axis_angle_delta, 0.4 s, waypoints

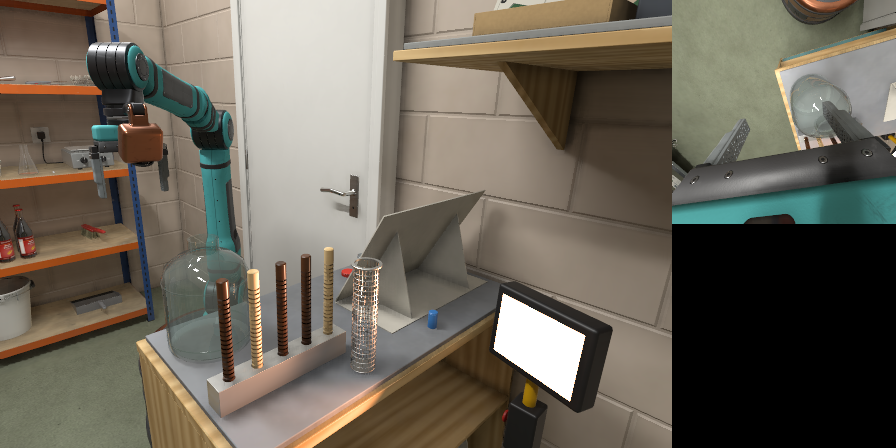R 484 -373 340, 4 -1 -100, 2 100 -1, 103. Camera 1347 -599 517, -72 63 -29, 65 76 1

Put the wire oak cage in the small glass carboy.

position: 9.1 6.5 -1.5; rotation: -0.01 -0.94 -0.33 4.6; gripper: 9.7
